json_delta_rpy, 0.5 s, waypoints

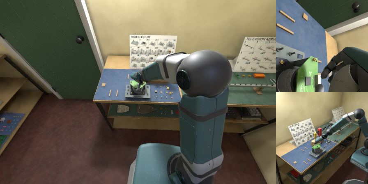R 549 277 131, 32 -20 -92, 54 84 1, 7, tips 17 30 106, 18 61 107, 7 43 74. Base. Head 10 53. Camera 13 186 729, 59 11 -80, 18 -98 0

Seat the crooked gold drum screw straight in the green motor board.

{"arm": {"position": {"x": 23.2, "y": -26.3, "z": -4.0}, "rotation": {"roll": -2.2, "pitch": -3.8, "yaw": 0.8}, "grip": 0.06, "thumb": {"thumb_x": 0.3, "thumb_y": 1.9, "thumb_z": 0.5}, "index": {"index_x": -0.4, "index_y": 1.4, "index_z": 1.3}, "middle": {"middle_x": -0.2, "middle_y": 0.0, "middle_z": 0.4}}, "base": {"forward": 0.1, "left": 0.0, "turn_left": 0.0}, "head": {"pan": -0.2, "tilt": 0.0}}
